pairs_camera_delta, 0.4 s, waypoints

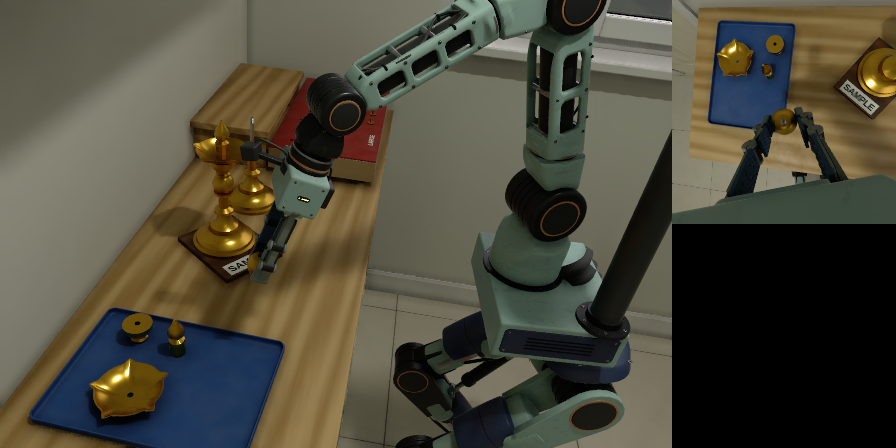R -117 58 906, -42 78 46, -18 -57 81, 39. Base. Camera 739, 9 -82 -57

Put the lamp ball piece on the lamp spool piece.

position x=+46 y=-133 z=+74 rotation rx=-1.0 ry=+11.3 rz=+7.5 grip=-10 | base forward=+0 left=+0 turn_left=+0.0
